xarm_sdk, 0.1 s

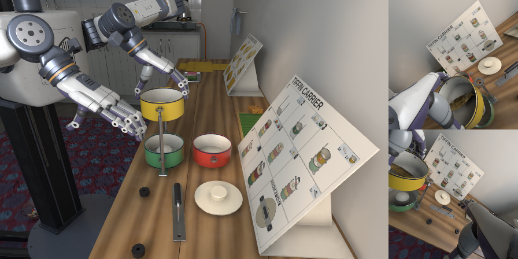R 500 -219 202, 0 0 -100, 96 29 0, 96, tips 15 -35 108, 21 127 109, 4 129 110, -13 129 106, -31 124 85. L 507 1 214, 0 0 -100, -91 -42 0, 96, tips 15 19 119, 21 -116 117, 4 -114 121, -13 -110 120, -28 -106 101. Base. Camera 867 -586 473, -35 81 -47, 91 41 1
right.set_servo_cartesian([499.6, -219.4, 202.2, -179.8, 0.1, 107.0])
right.set_gripper_position(850)
right.move_thumb(14.9, -34.7, 107.8)
right.move_index(21.2, 127.5, 109.0)
right.move_middle(3.8, 128.8, 109.9)
right.move_ring(-13.0, 129.1, 105.8)
right.move_little(-30.5, 123.7, 85.1)
left.set_servo_cartesian([507.2, 1.3, 214.4, -179.8, -0.1, -65.1])
left.set_gripper_position(850)
left.move_thumb(14.7, 19.5, 118.9)
left.move_index(21.2, -116.1, 117.5)
left.move_middle(3.9, -114.0, 121.2)
left.move_ring(-12.7, -109.9, 119.7)
left.move_little(-28.0, -106.2, 101.0)
base.move(0.0, 0.0, 0.0)

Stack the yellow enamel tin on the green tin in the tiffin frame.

right.set_servo_cartesian([499.4, -219.5, 202.3, -179.8, 0.1, 107.0])
right.move_thumb(14.9, -34.9, 107.6)
right.move_index(21.2, 127.2, 109.2)
right.move_middle(3.8, 128.8, 109.8)
right.move_ring(-12.9, 129.2, 105.7)
right.move_little(-30.6, 123.7, 85.1)
left.set_servo_cartesian([507.2, 1.3, 208.3, -179.8, 0.0, -65.1])
left.move_thumb(12.9, 11.2, 120.8)
left.move_index(20.4, -109.9, 119.9)
left.move_middle(4.7, -105.9, 122.6)
left.move_ring(-11.7, -106.4, 120.6)
left.move_little(-28.4, -108.0, 99.4)
